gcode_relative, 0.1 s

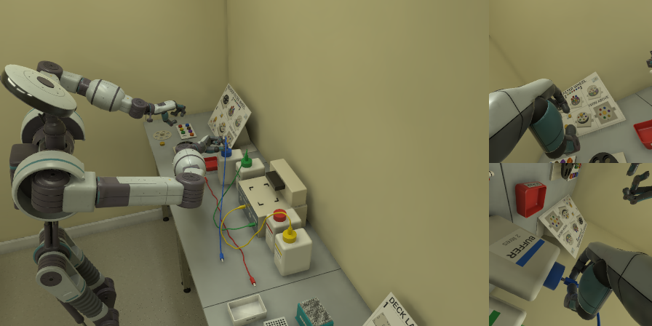R 781 320 224, 98 -18 -9, 18 98 3, 1, tips 23 43 132, 27 71 135, 9 56 78. L 600 630 243, 53 15 -83, -81 -21 -55, 16, tips 24 -33 133, 26 -84 135, 9 -54 93. Base. Camera 250 -1488 1394, 27 78 -56, 95 -33 0

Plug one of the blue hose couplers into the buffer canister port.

T1 G91 G1 X-0.1 Y0.4 Z1.9 A0.0 B0.0 C0.0 S0.0
T2 G91 G1 X0.0 Y0.0 Z0.0 A0.0 B0.0 C0.0 S16.9
